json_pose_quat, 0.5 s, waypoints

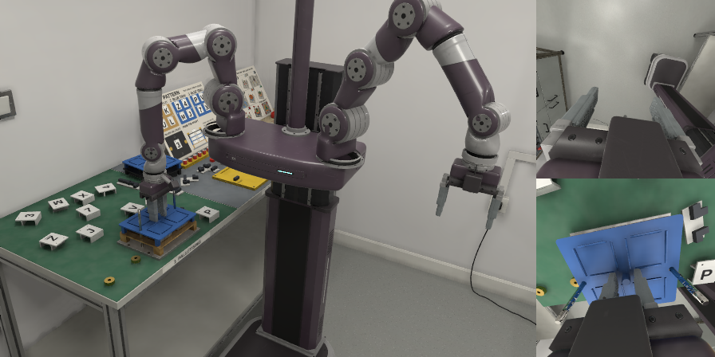R 224 -327 85, 0 0 -100, -100 0 0, 30. L 173 529 323, 0 0 -100, 0 -100 0, 94. Base. Camera 1167 547 817, -80 -42 -43, -48 88 4
{"right": {"position": [0.224, -0.327, 0.085], "rotation": [0.001, -0.707, 0.707, 0.000], "gripper": 0.030}, "left": {"position": [0.173, 0.529, 0.323], "rotation": [0.001, 1.000, 0.000, 0.000], "gripper": 0.094}, "base": [0.000, 0.000, 0.000]}

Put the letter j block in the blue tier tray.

{"right": {"position": [0.224, -0.327, 0.134]}, "left": {"position": [0.173, 0.528, 0.323]}}
